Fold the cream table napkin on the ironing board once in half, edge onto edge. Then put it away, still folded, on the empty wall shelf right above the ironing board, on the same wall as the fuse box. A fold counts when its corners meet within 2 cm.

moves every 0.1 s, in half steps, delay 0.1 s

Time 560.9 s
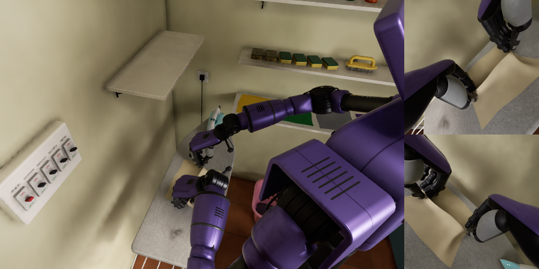C543 R506789500500600499401500511000t522573716i537591720m507587718r478588713l452592691e657681510 L492797444501600500586499450000t528427714i536401718m507400718r478401712l452397691e504735302

Lt500496499i500505499m500502500r500502500l500502500
Lt500495499
L504500497m500501500r500501500l500501500
Lt500494498i500506498m500502500r500502500l500502500
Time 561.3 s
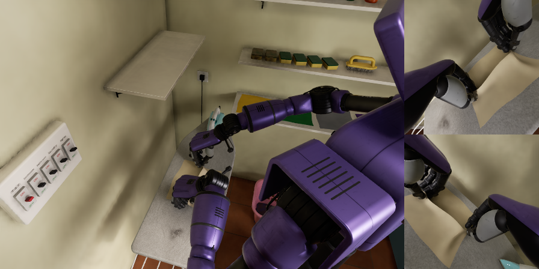C543 R506789500500600499401500511000t522573716i537591720m507587718r478588713l452592691e657681510 L492797444501600500586499450000t528427715i537401718m507403718r478403713l452400691e504735302

hold
Lt500494498
Lm500501500r500501500l500501500
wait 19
R504492497 L500494498e491500524
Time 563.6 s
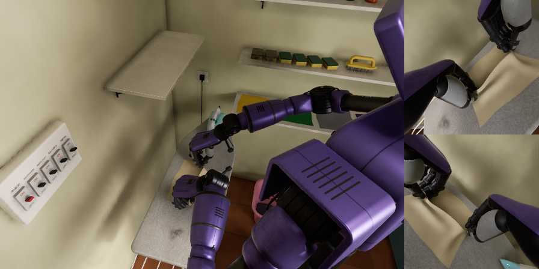C543 R506789500500600499401500511000t522573716i537590720m507587718r478588713l452592691e657681510 L492797444501600500586499450000t528426715i537402718m507405718r478405713l452402691e504735302

R504486497 L499486496
R504480497 L500476498
R505476495 L500470498
R505468495 L500462498
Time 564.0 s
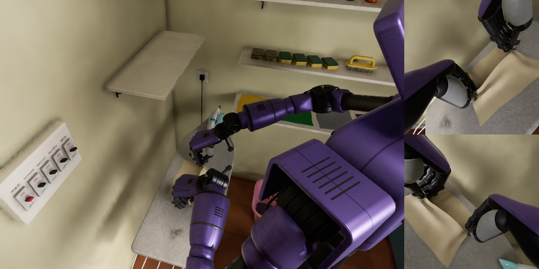C543 R506787501500600500401500511000t522573716i537590720m507587718r478588713l452592691e658680511 L492794443501600500586499450000t528426715i537402718m507405718r478405713l452402691e503734302

R504462497 L500458498
R504458497 L500452500
R504458497 L498448500e481498539
R504456499 L498448498
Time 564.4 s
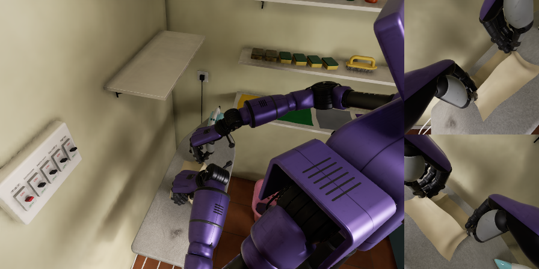C543 R507779500499600500401499512000t522573716i537590720m507587718r478588713l452592691e659676513 L492785444501600500586500450000t528426715i537402718m507405718r478405712l452402691e501734304

R504456499 L497448496
R504456497 L498448498500500500500
R503456495 L498448498
R504456497 L498450498498500500500
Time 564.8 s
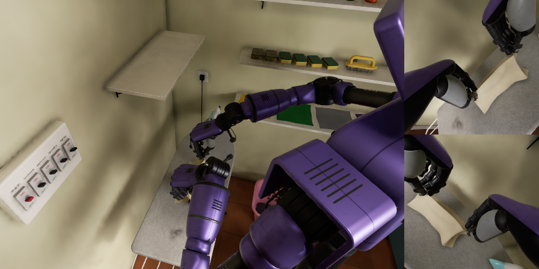C543 R507770501499600500401499511000t522573716i537590720m507587718r478588713l452592691e660671516 L491774444500600501586500450000t528426715i537402718m507405718r478405713l452402691e498732307

R504456497 L498448498e479494549
R504456497 L500448498
R505456497 L500448498
R505460497 L500452498498500500500
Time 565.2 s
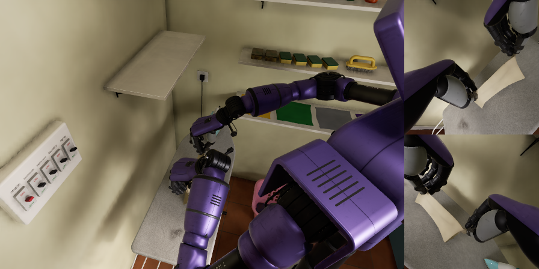C543 R507760501499600500401499512000t522573716i537590720m507587718r478588713l452592691e661666518 L490763444500600501586500450000t528426715i537402718m507405718r478405713l452402691e495731311

R504462499e491496496 L500456498
R504468499 L500462500
R504476497500500500500 L500468500500502500500t500494498i499507498
R503480495 L500476498
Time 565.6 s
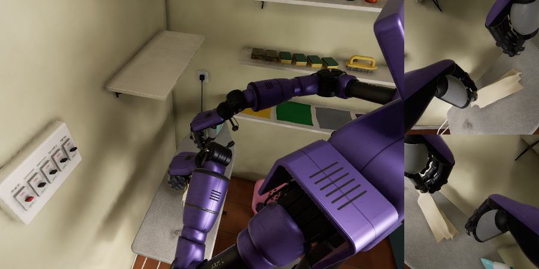C543 R508752501499600500401499511000t524574715i537588719m507587718r478588713l452592691e662662520 L490753444500600501587501450000t528426715i537402718m507405718r478405713l452402691e493730316

R503484495i499495497m501500499r500504500l500504500 L500482498m500501500
hold
Lr500501500
Lt500493498l500501500
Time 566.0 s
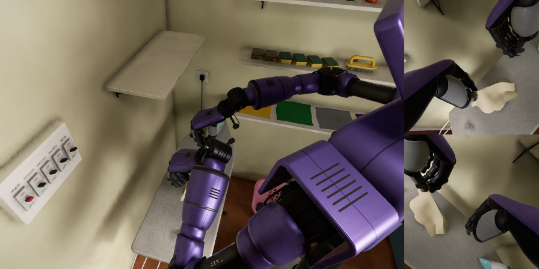C543 R508749501499600500401499512000t524575715i536589718m507589718r478591713l452595691e662661521 L490749444499600501586501449000t527426715i536402719m507406718r478405712l452402691e492729317

hold
hold
hold
Lm500501500
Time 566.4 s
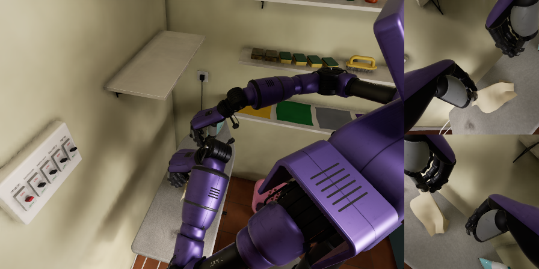C543 R508749501499600500401499512000t524575715i536589718m508589718r478592713l452596691e662661521 L490749444500600501586501449000t527426715i536402719m507406718r478406712l452403691e492729318

hold
hold
Lt501493498i500508498
hold
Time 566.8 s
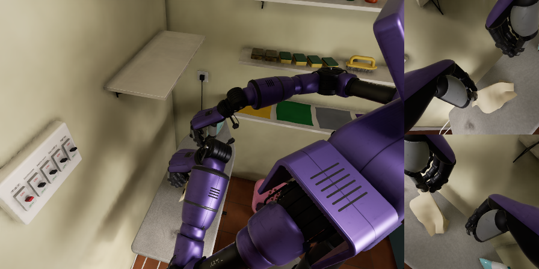C543 R508749501499600500401499512000t524575715i536589718m508589718r478592713l452596691e662661521 L490750444500600501586501449000t527426715i536402719m507406718r478406712l452403691e492730318

Lr500501500l500501500
Lt500492497m500501499
hold
Lr500501500
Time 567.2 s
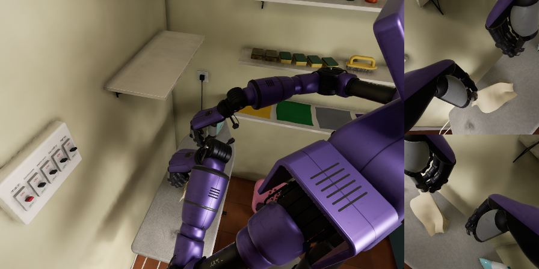C543 R508749501499600500401499512000t524575715i536589718m508589718r478592713l452596691e662661521 L490750444500600501586501449000t527426715i537402719m507406718r478407712l452404691e492729318

Lm500501500
hold
hold
hold
